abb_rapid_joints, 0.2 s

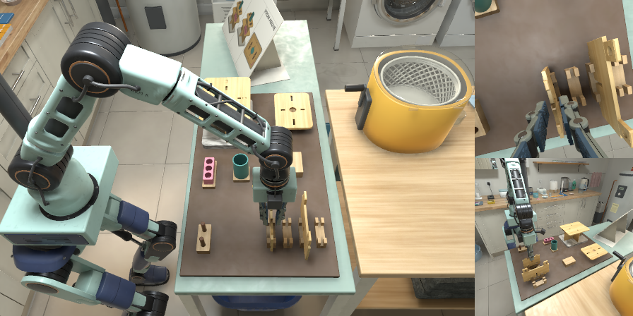R joints 2 35 -2 96 1 50 85, 550 -32 120, 0 0 -100, 100 1 0, 20. Torso joints 330. Base. Camera 515 -478 953, -6 61 -79, 100 3 -5
MoveAbsJ [2.1,34.8,-1.7,95.7,1.0,49.7,85.4], vmax, fine, tool0;
g_MoveTo 20.0;
Set_torso [329.9];
Set_base [0.0,0.0,0.0];

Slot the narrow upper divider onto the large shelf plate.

MoveAbsJ [2.0,36.7,-1.9,96.8,1.2,46.6,85.4], vmax, fine, tool0;
g_MoveTo 15.8;
Set_base [0.0,0.1,0.0];
